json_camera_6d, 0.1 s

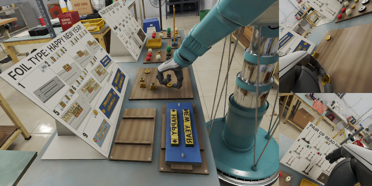R 85 -501 813, 13 82 56, -92 -12 38, 96, tips 15 -12 123, 21 106 124, 4 106 125. L 115 -21 663, 13 82 56, 80 25 -54, 10, tips 17 -29 107, 18 -63 108, 6 -44 64. Base. Camera 379, -13 -82 -56
{"right": {"position": [0.085, -0.501, 0.813], "rotation": [-0.380, 0.564, -0.733, -0.916, -0.121, 0.383], "gripper": 0.096, "thumb": [0.015, -0.012, 0.123], "index": [0.021, 0.106, 0.124], "middle": [0.004, 0.106, 0.125]}, "left": {"position": [0.115, -0.021, 0.663], "rotation": [0.583, -0.519, 0.625, 0.802, 0.247, -0.543], "gripper": 0.010, "thumb": [0.017, -0.029, 0.107], "index": [0.018, -0.063, 0.108], "middle": [0.006, -0.044, 0.064]}, "base": [0.000, 0.000, 0.000]}

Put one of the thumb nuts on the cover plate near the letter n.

{"right": {"position": [0.085, -0.501, 0.813], "rotation": [-0.380, 0.565, -0.733, -0.916, -0.121, 0.383], "gripper": 0.096, "thumb": [0.015, -0.012, 0.123], "index": [0.021, 0.106, 0.124], "middle": [0.004, 0.106, 0.125]}, "left": {"position": [0.119, -0.017, 0.653], "rotation": [0.582, -0.520, 0.625, 0.803, 0.246, -0.543], "gripper": 0.000, "thumb": [0.017, -0.031, 0.105], "index": [0.018, -0.059, 0.107], "middle": [0.006, -0.044, 0.065]}, "base": [0.000, 0.000, 0.000]}
